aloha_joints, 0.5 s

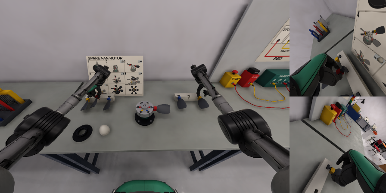R joints 59 19 -23 47 -8 -97 88, 621 -403 77, 0 0 -100, 2 -100 0, 19, tips 15 23 124, 15 71 126, 6 43 74, -10 41 65, -21 39 59. L joints 60 22 -43 56 10 -106 102, 607 334 76, 0 0 -100, 2 -100 0, 2, tips 15 -35 124, 16 -60 125, 7 -45 63, -10 -42 56, -22 -42 51. Torso joints 295. Base. Head 0 39. Camera 118 0 535, 73 0 -69, 0 -100 0
[1.055, 0.380, -0.742, 0.972, 0.167, -1.850, 1.780, 0.02, 0.015, -0.035, 0.124, 0.016, -0.060, 0.125, 0.007, -0.045, 0.063, -0.010, -0.042, 0.056, -0.022, -0.042, 0.051, 1.028, 0.325, -0.407, 0.826, -0.134, -1.700, 1.527, 0.20, 0.015, 0.023, 0.124, 0.015, 0.071, 0.126, 0.006, 0.043, 0.074, -0.010, 0.041, 0.065, -0.021, 0.039, 0.059, 0.295, 0.000, 0.000, 0.000, 0.001, 0.681]

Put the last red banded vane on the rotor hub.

[1.035, 0.402, -0.743, 1.059, 0.173, -1.878, 1.756, 0.00, 0.019, -0.067, 0.108, 0.022, -0.028, 0.108, 0.006, -0.045, 0.063, -0.011, -0.043, 0.055, -0.022, -0.042, 0.050, 1.027, 0.326, -0.406, 0.829, -0.134, -1.702, 1.527, 0.19, 0.016, 0.023, 0.124, 0.014, 0.070, 0.125, 0.006, 0.043, 0.074, -0.010, 0.041, 0.066, -0.021, 0.039, 0.060, 0.295, 0.000, 0.000, 0.000, 0.001, 0.681]
